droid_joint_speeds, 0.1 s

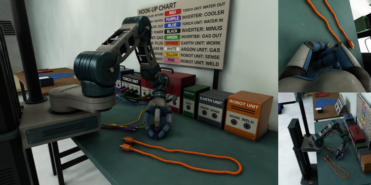R joints 59 -86 53 108 37 60 -140, 362 -171 17, -46 -58 -67, -79 62 0, 12, tips 0 -12 158, -14 0 128, 0 18 158, 23 0 97. Torso joints 593. Base. Camera -9 -726 391, 45 85 -28, 88 -47 -2

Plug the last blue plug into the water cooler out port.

[0.00, 0.00, 0.00, 0.00, 0.00, 0.00, 0.00, 1.00, 0.000, 0.000, 0.000, 0.000, 0.000, 0.000, 0.000, 0.000, 0.000, 0.000, 0.000, 0.000, 0.000, 0.000, 0.000, 0.00]
